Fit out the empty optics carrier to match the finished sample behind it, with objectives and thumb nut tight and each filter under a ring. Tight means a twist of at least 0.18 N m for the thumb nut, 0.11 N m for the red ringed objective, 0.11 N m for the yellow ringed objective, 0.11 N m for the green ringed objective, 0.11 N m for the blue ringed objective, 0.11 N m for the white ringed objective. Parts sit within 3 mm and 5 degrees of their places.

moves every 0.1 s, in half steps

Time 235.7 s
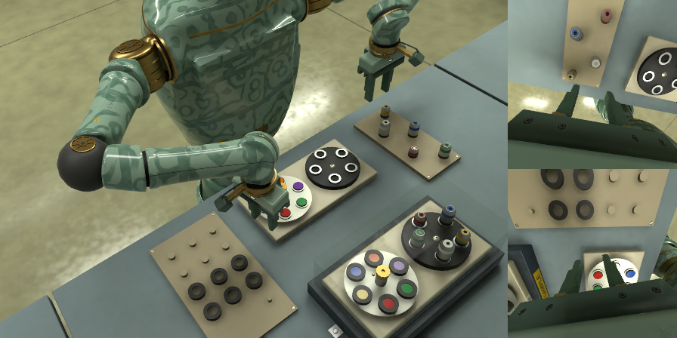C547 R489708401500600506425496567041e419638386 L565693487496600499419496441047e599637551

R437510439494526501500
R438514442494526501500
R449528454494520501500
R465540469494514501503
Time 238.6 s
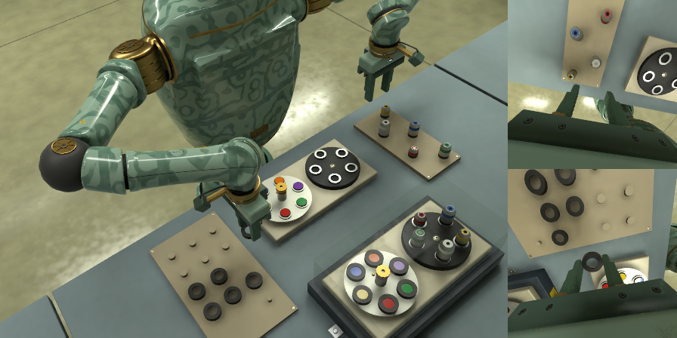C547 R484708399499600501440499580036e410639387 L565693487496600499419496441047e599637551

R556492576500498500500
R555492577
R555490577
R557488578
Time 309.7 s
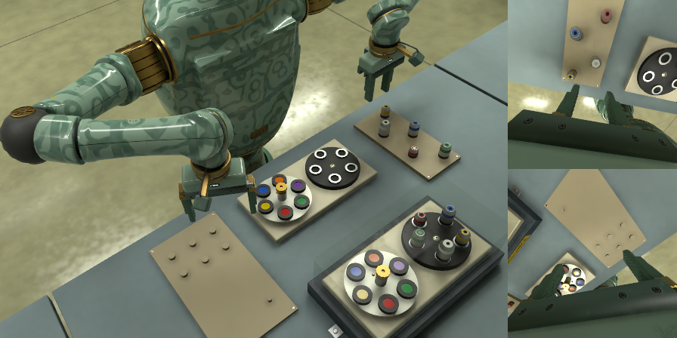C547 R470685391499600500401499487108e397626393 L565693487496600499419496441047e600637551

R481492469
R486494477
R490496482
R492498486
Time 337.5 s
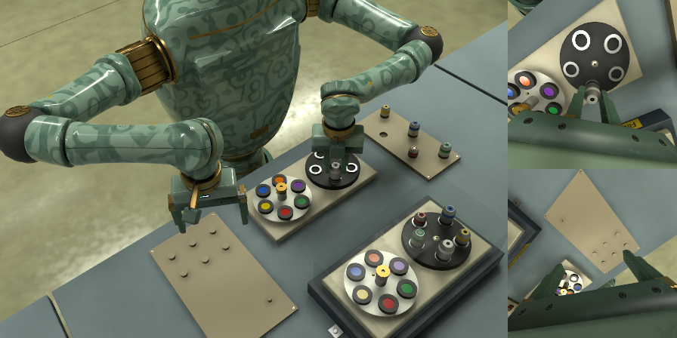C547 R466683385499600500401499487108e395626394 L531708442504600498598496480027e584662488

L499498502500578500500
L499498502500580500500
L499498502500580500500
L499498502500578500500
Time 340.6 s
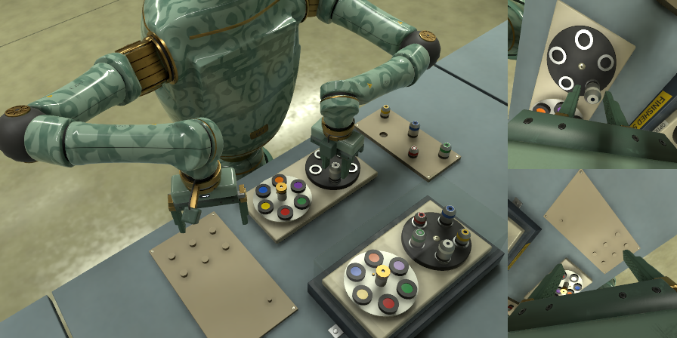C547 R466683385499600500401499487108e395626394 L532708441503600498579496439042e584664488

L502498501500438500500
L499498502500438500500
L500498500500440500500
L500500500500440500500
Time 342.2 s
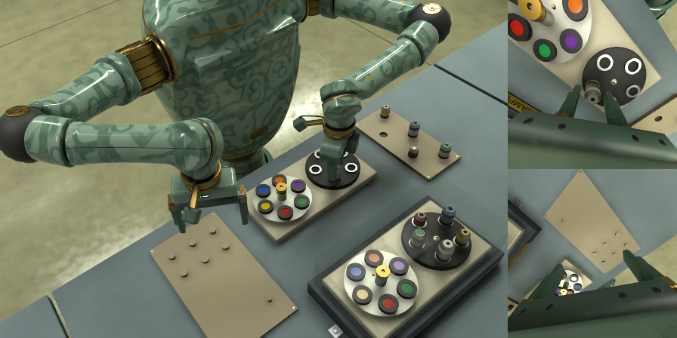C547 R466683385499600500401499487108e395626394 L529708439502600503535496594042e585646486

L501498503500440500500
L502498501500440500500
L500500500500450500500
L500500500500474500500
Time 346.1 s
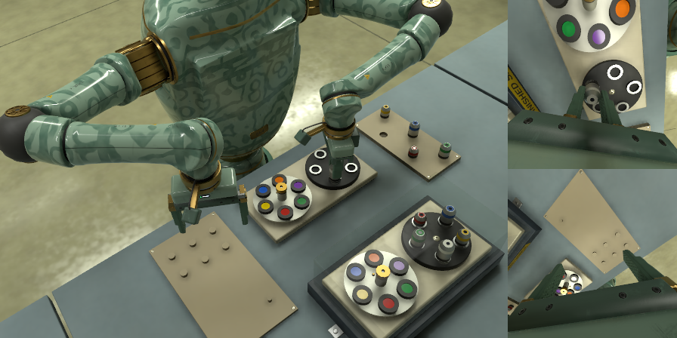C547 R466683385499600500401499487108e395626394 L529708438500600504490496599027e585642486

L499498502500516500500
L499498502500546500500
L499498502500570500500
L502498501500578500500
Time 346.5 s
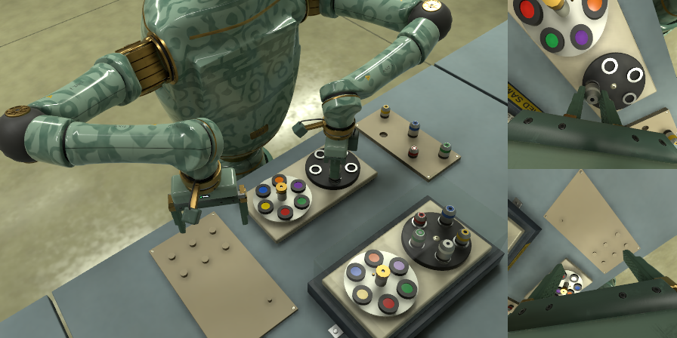C547 R466683385499600500401499487108e395626394 L529708439501600504528496596027e585645486

L502498501500578500500
L502498501500578500500
L500498500500578500500
L500498500500580500500
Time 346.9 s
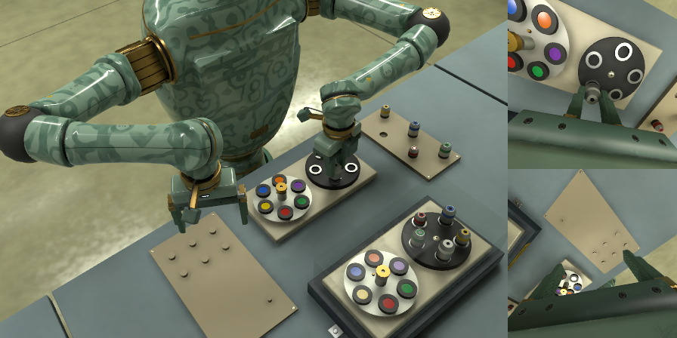C547 R466683385499600500401499487108e395626394 L529708440503600502577496564027e585650487

L500498500500580500500
L500498500500578500500
L499498502500578500500
L499498502500578500500
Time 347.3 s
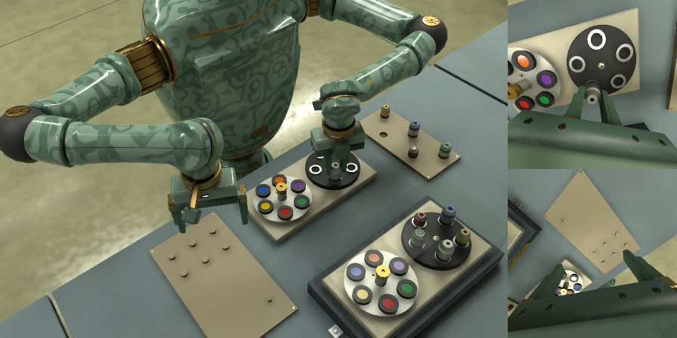C547 R466683385499600500401499487108e395626394 L530708441504600500599496510027e585655487

L500498500500580500500
L500498500500580500500
L500498500500578500500
L500498500500578500500
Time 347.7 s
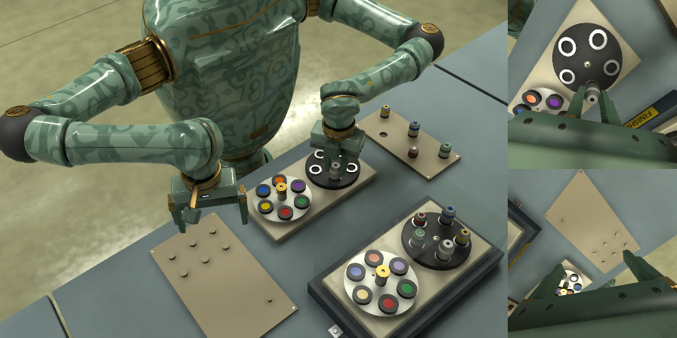C547 R466683385499600500401499487108e395626394 L532708442503600498588496452027e585660487

L499498502500578500500
L499498502500580500500
L500498500500580500500
L500498500499578502500
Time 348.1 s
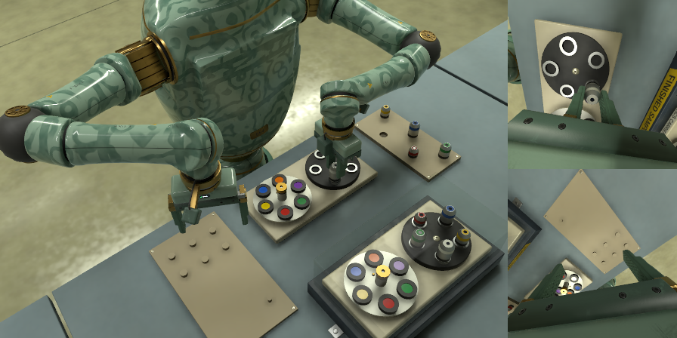C547 R466683385499600500401499487108e395626394 L533708441502600496545496411027e584665488

L499498502499578502500
L499498502500564500500
L499498502500532500500
L499498502500508500500
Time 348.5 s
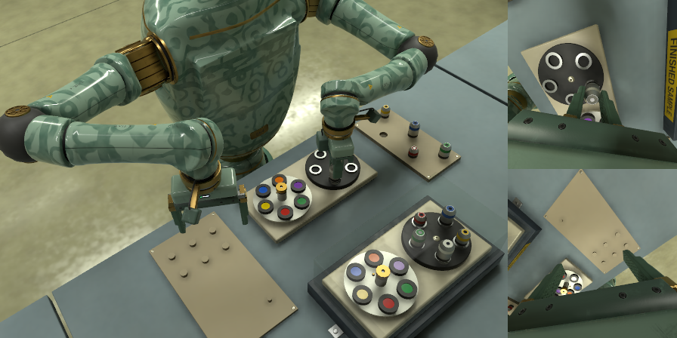C547 R466683385499600500401499487108e395626394 L534708440500600496510496401027e583668488

hold
hold
L499498502500500500515
hold
hold
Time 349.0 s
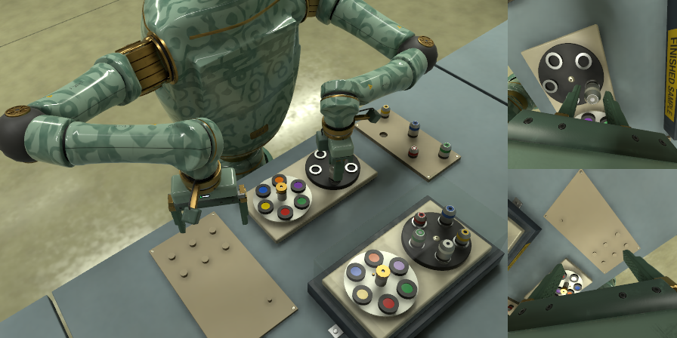C547 R466683385499600500401499487108e395626394 L534708440500600496510496401042e583668488

L500500500
hold
hold
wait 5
L499498502500488500500
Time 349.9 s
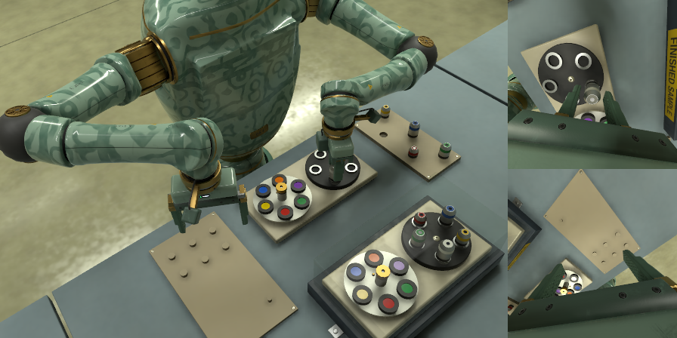C547 R466683385499600500401499487108e395626394 L534708440500600496510496401042e583668488

L499500502500464500500
L500500500500446500500
L502498501500440500500
L501498503500438500500
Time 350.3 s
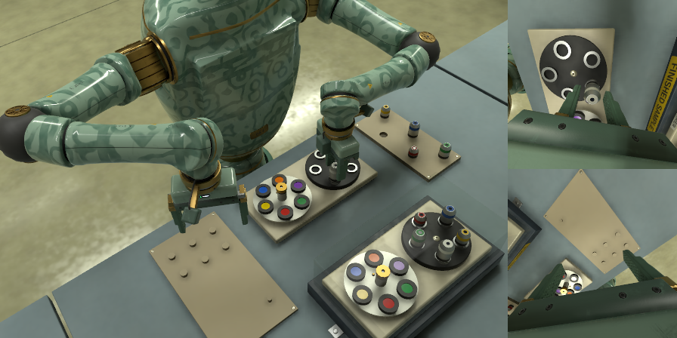C547 R466683385499600500401499487108e395626394 L533708441501600496543496410042e584665488

L499498502500438500500
L498498499500438500500
L500500500500440500500
L499500502500440500500
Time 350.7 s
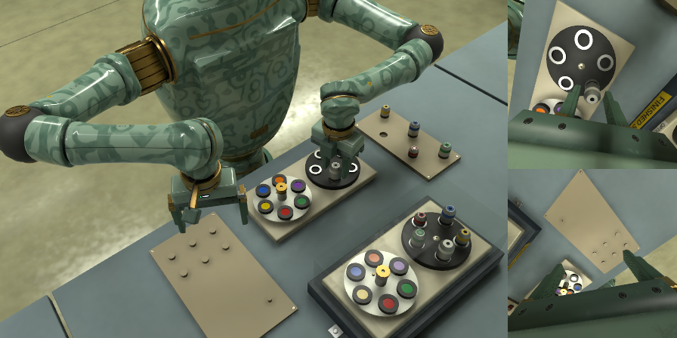C547 R466683385499600500401499487108e395626394 L532708441503600498580496440042e584660487

L499498502500440500500
L499498502500440500500
L500498500500438500500
L500500500500438500500
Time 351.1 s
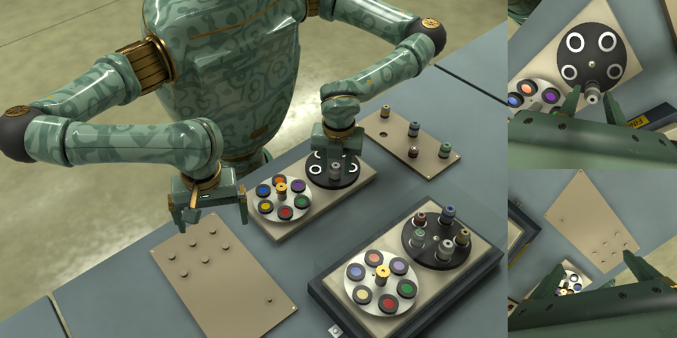C547 R466683385499600500401499487108e395626394 L531708442504600499598496482042e585656487

L500498500500440500500
L499498502500440500500
L499498502500438500500
L499500502500440500500
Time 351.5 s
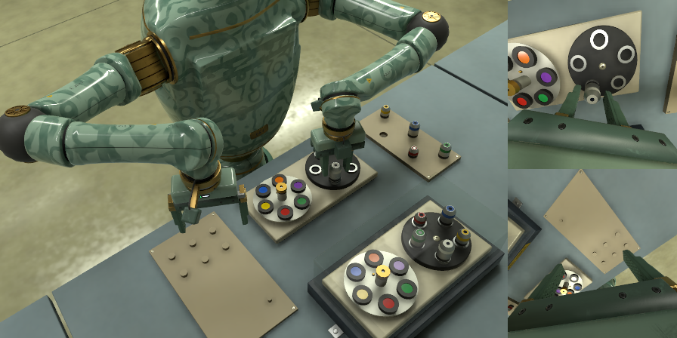C547 R466683385499600500401499487108e395626394 L530708441504600501596496528042e585651487

L500498500500440500500
L500498500500438500500
L500498500500438500500
L499500502500440500500
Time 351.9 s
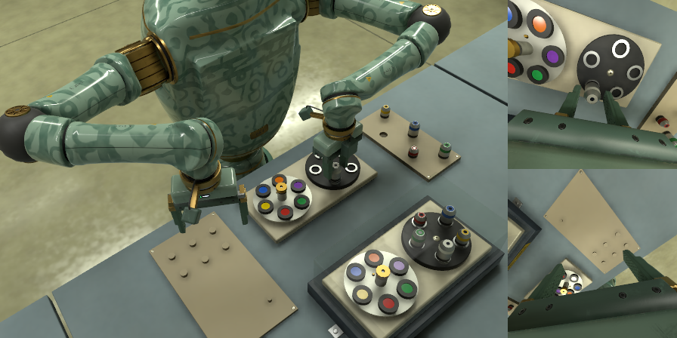C547 R466683385499600500401499487108e395626394 L529708440503600503573496568042e585647486

L499500502500440500500
L499500502500440500500
L500498500500440500500
L500498500500438500500
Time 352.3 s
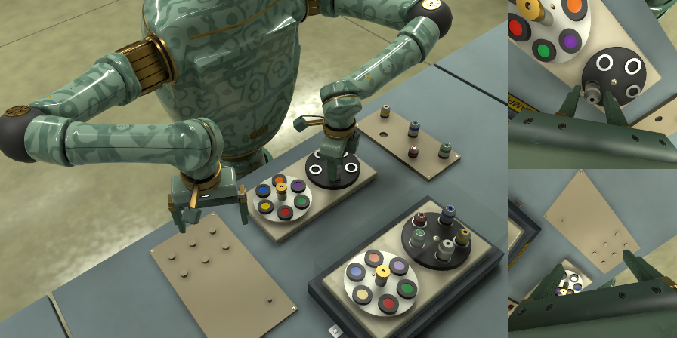C547 R466683385499600500401499487108e395626394 L529708439501600504535496593042e585643486

L500498500500438500500
L499498502500440500500
L499498502500452500500
L499500502500474500500
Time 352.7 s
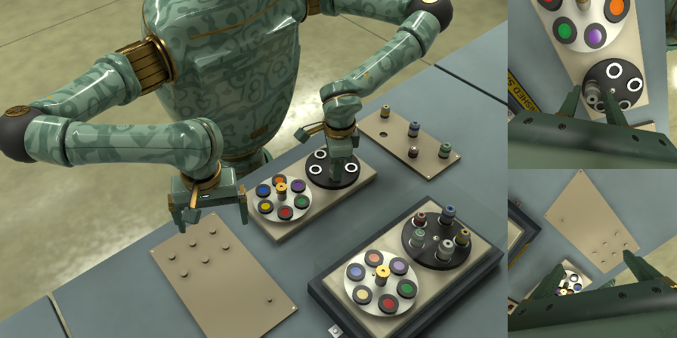C547 R466683385499600500401499487108e395626394 L529708438500600504493496600042e584639486

hold
hold
L500498500
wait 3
L500500500500500500493
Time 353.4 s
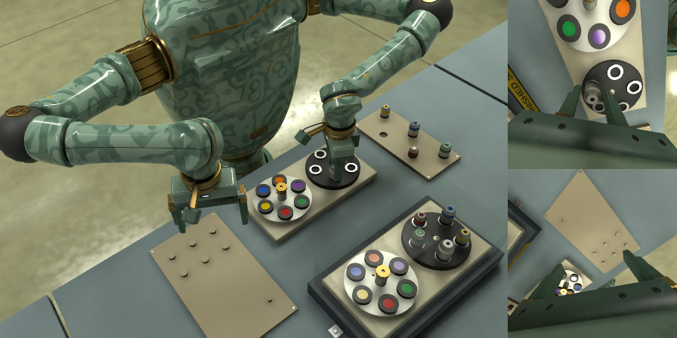C547 R466683385499600500401499487108e395626394 L529708438500600504490496599042e584639486

hold
hold
L499498502500500500493
hold
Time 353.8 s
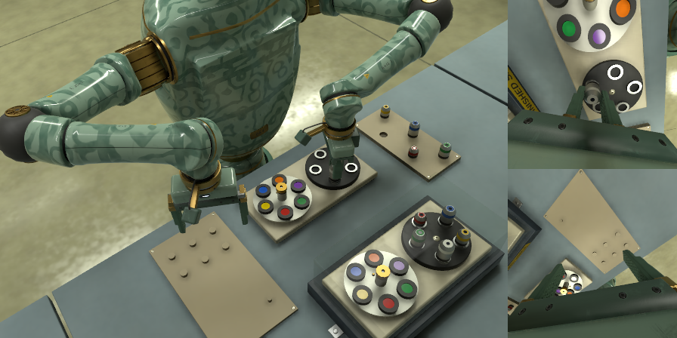C547 R466683385499600500401499487108e395626394 L529708438500600504490496599028e584639486

L500498500500500500493
L500500500
L500500500500500500493
L500500500500500500504
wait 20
L499500502500516500500
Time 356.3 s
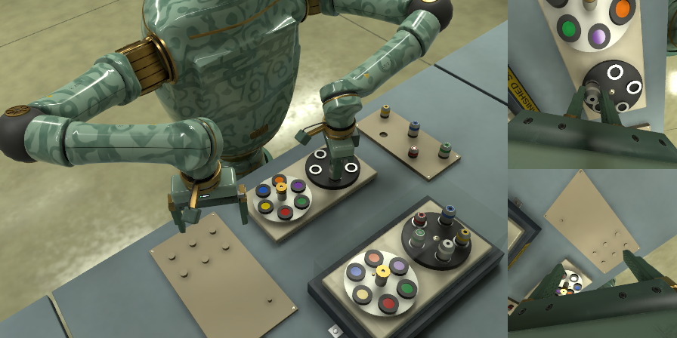C547 R466683385499600500401499487108e395626394 L529708438500600504490496599027e584639486

L499500502500548500500
L501500503500570500500
L501500503500578500500
L499500502500578500500
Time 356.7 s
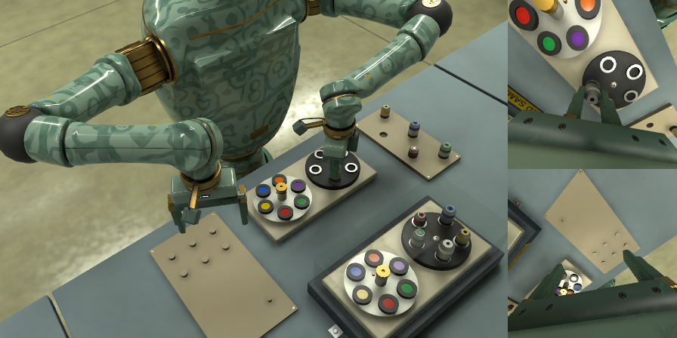C547 R466683385499600500401499487108e395626394 L529708439502600504535496594027e585643486

L500500500500578500500
L500500500500580500500
L502500501500580500500
L502500501500578500500
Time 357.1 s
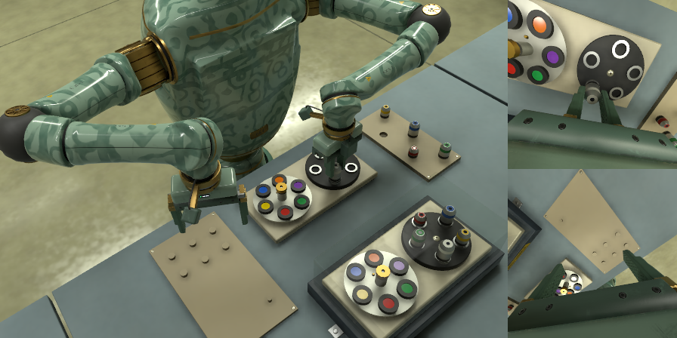C547 R466683385499600500401499487108e395626394 L529708441503600502582496558027e585648487

L502500501500578500500
L499498502500578500500
L499498502500580500500
L500498500500580500500
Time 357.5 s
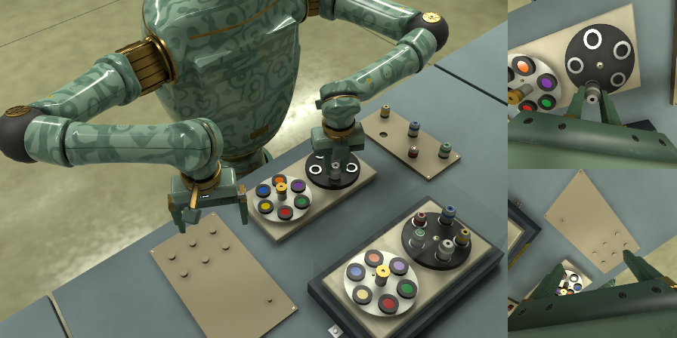C547 R466683385499600500401499487108e395626394 L531708441504600500600496502027e585653487

L500498500500578500500
L500498500500578500500
L500498500500578500500
L500498500500578500500
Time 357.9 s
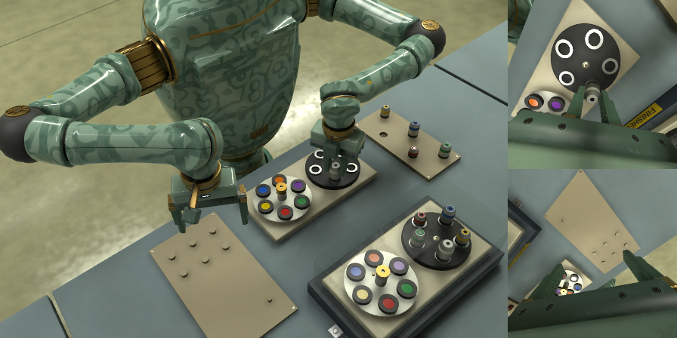C547 R466683385499600500401499487108e395626394 L532708441503600498584496446027e585658487

L500498500500580500500
L499498502500580500500
L499498502500578500500
L499498502500578500500
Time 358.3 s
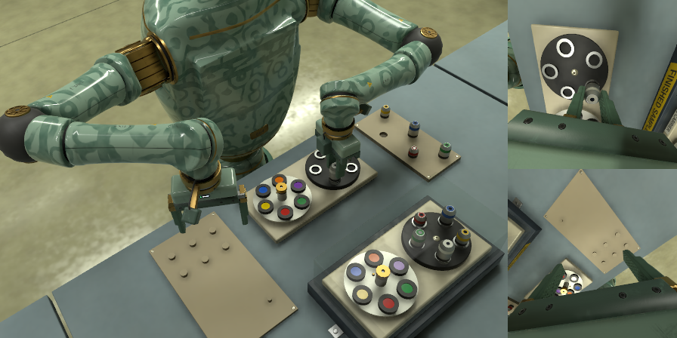C547 R466683385499600500401499487108e395626394 L533708441502600496539496408027e584663488

L499498502500564500500
L499498502500532500500
hold
hold
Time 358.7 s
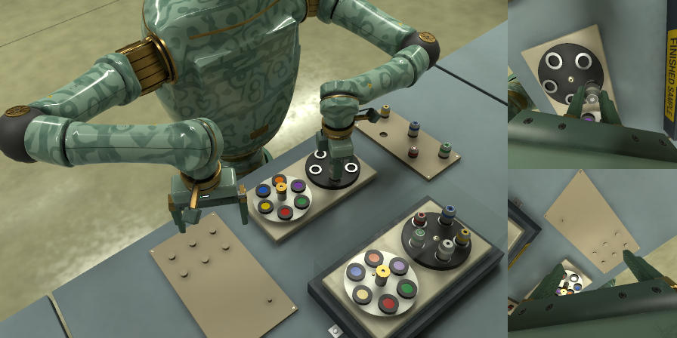C547 R466683385499600500401499487108e395626394 L534708440500600496510496401027e583665488

L499498502500500500515
hold
hold
L500500500
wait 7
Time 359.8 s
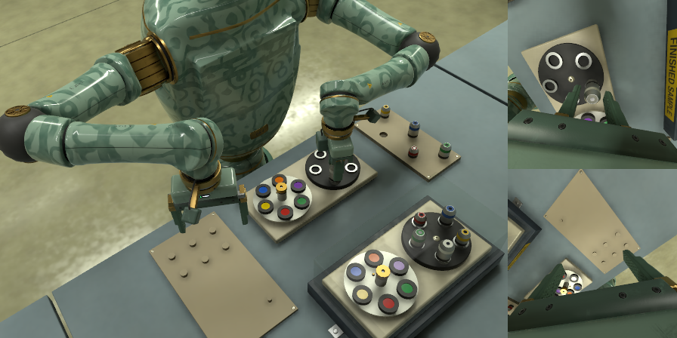C547 R466683385499600500401499487108e395626394 L534708440500600496510496401042e583665488

L499500502500488500500
L499500502500464500500
L502498501500446500500
L502498501500440500500
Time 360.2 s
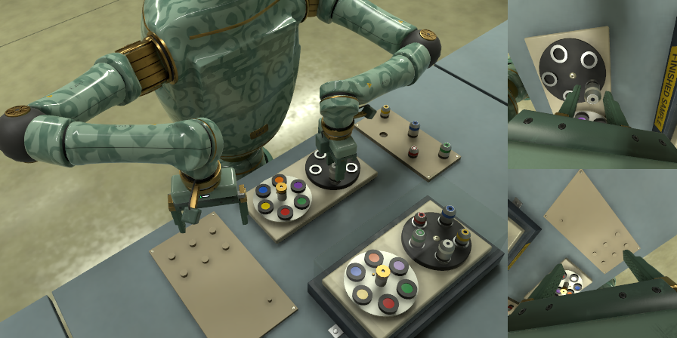C547 R466683385499600500401499487108e395626394 L534708440501600496533496406042e584663488

L499498502500438500500
L497498501500438500500
L500500500500440500500
L500500500500440500500
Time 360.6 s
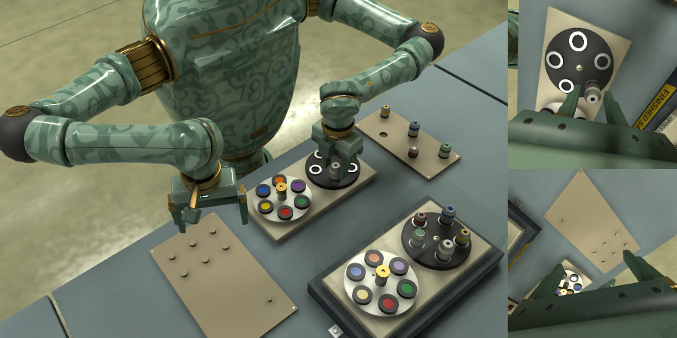C547 R466683385499600500401499487108e395626394 L533708441503600497572496431042e585659487

L500498500500438500500
L499498502500438500500
L499498502500440500500
L499498502500440500500
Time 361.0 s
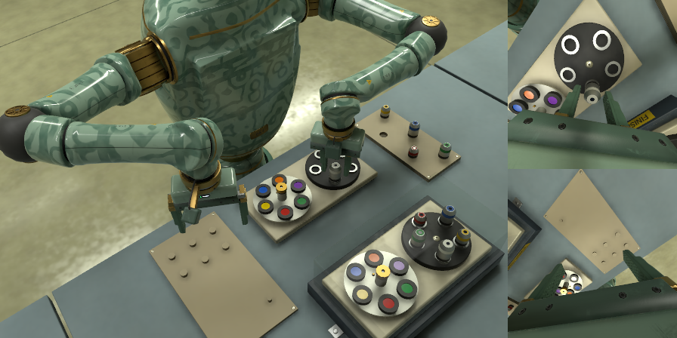C547 R466683385499600500401499487108e395626394 L531708442504600499596496471042e585654487

L500500500500440500500
L500500500500440500500
L499498502500438500500
L501498503500438500500
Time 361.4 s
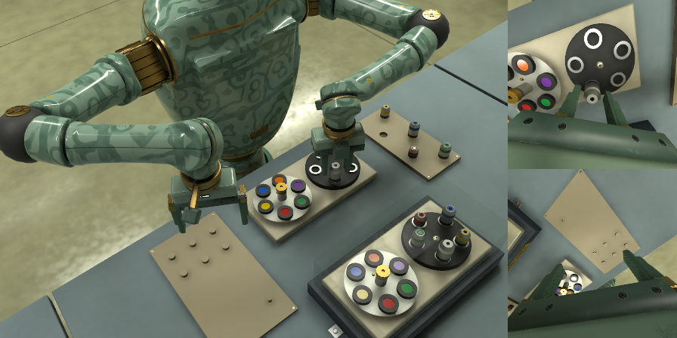C547 R466683385499600500401499487108e395626394 L530708441504600501599496517042e585650486

L499498502500440500500
L500498500500440500500
L500500500500440500500
L500500500500440500500
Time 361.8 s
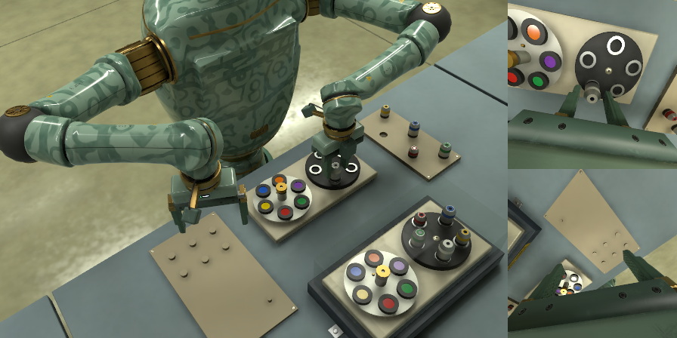C547 R466683385499600500401499487108e395626394 L529708440503600502581496559042e585646486

L499498502500438500500
L499498502500438500500
L497498501500440500500
L498500499500440500500
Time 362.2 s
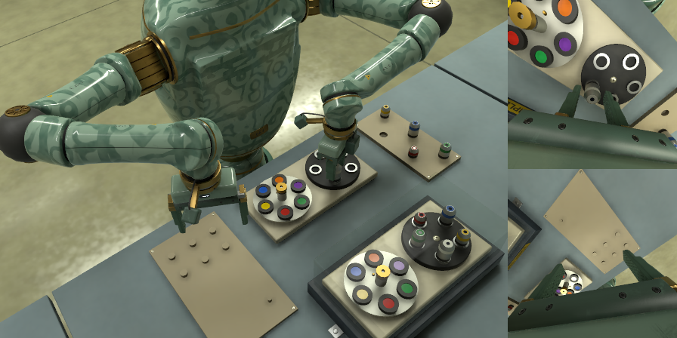C547 R466683385499600500401499487108e395626394 L529708439502600503546496589042e585642486

L500500500500438500500
L502498501500438500500
L499498502500440500500
L499498502500452500500
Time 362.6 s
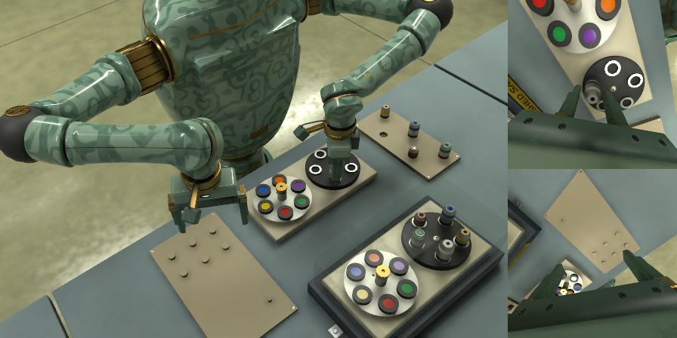C547 R466683385499600500401499487108e395626394 L529708438500600504501496600042e584638486

L499498502500476500500
hold
hold
L500500500500500500500
hold
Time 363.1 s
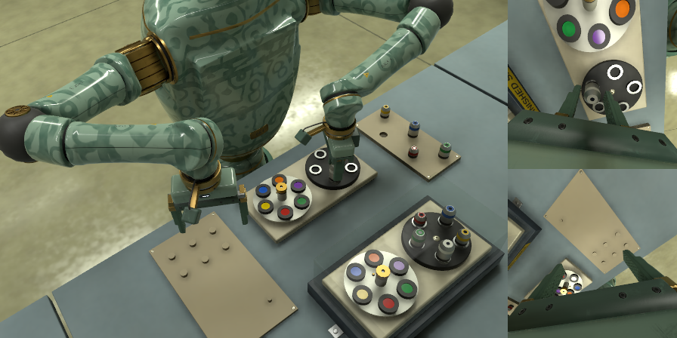C547 R466683385499600500401499487108e395626394 L529708438499600504490496599042e584637486

hold
hold
L499498502500500500493
hold
L500500500500500500493
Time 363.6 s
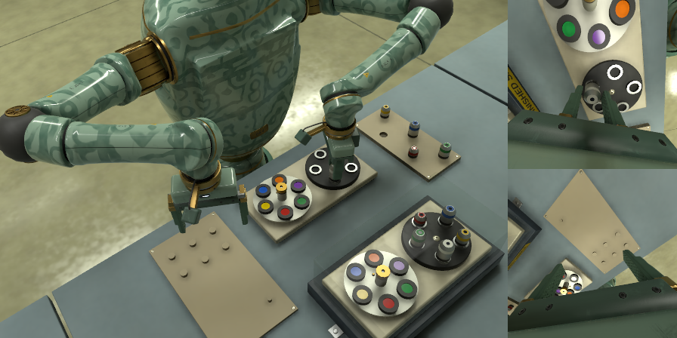C547 R466683385499600500401499487108e395626394 L529708438499600504490496599035e584637486

hold
L500500500500500500493
hold
L500498500500500500493
L500498500500500500504
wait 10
L499498502
hold
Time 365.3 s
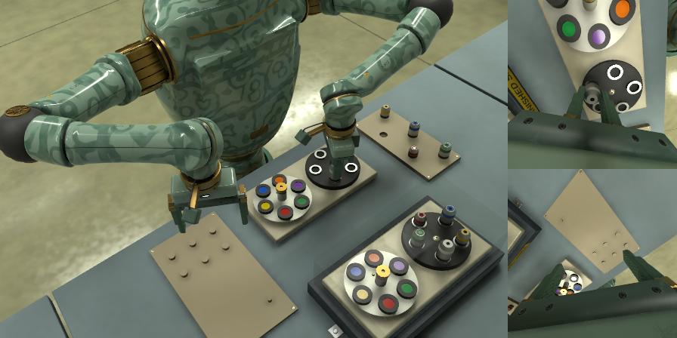C547 R466683385499600500401499487108e395626394 L529708438499600504490496599027e584637486

hold
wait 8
L499498502500516500500
L499498502500546500500
L501498503500570500500
